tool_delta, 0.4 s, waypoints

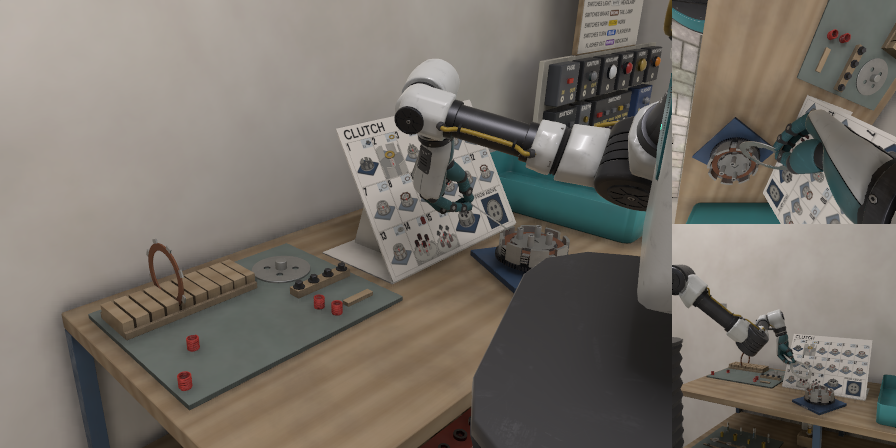R 222 347 978, 69 58 44, -59 80 -13, 0, tips 15 43 124, 24 54 125, 7 54 125, -10 43 56, -22 42 50. Base. Camera 512, 0 37 93, 100 1 0

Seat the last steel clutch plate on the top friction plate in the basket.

R499455595525527496500t503523490i497489495m498490495r500499500l501500500 B500500500
